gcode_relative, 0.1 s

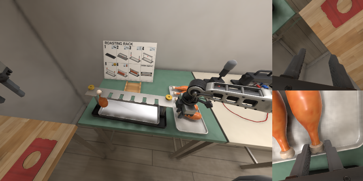R 371 -274 33, 0 0 -100, -98 18 0, 28. L 367 437 252, 0 0 -100, -46 89 0, 45. Base. Head -4 46. Camera 120 -6 504, 69 -5 -72, -7 -100 0

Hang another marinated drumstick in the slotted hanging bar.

T1 G91 G1 X0.0 Y0.0 Z0.0 A0.0 B0.0 C0.0 S24.7
